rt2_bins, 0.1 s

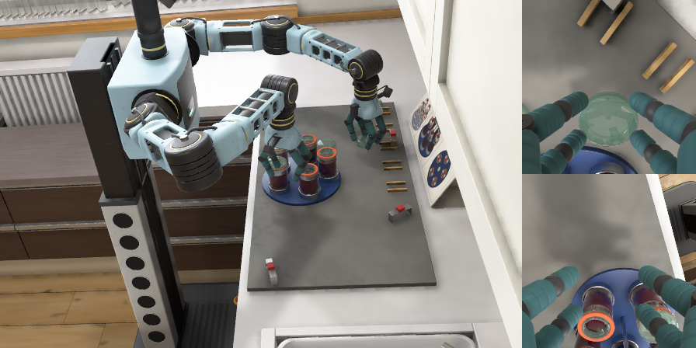R 369 -198 156, 0 2 -100, -93 37 1, 47, tips 19 -31 131, 19 32 131, -19 32 131, -19 -31 131. L 578 27 85, 1 0 -100, 61 -79 1, 32, tips 19 24 131, 19 -25 131, -19 -28 131, -19 27 131. Base. Camera 456 -1433 1064, -10 80 -59, 99 5 -9

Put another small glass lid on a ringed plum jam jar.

0 133 112 129 128 128 128 147 128 128 128 128 128 128 128 128 128 128 128 128 117 119 135 128 128 128 217 128 128 128 128 128 128 128 128 128 128 128 128 128 128 128
